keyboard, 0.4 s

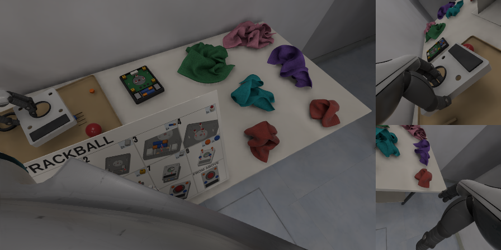R 499 380 105, 0 100 0, 34 0 94, 96, tips 15 -12 123, 21 106 124, 4 106 125. L -502 457 291, 9 99 7, -76 11 -64, 33, tips 16 -23 124, 23 -71 125, 7 -70 125. Base. Head 20 60. Camera 569, 0 87 50, 100 0 0

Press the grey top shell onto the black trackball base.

L> d52 r1 w69 e2 x15
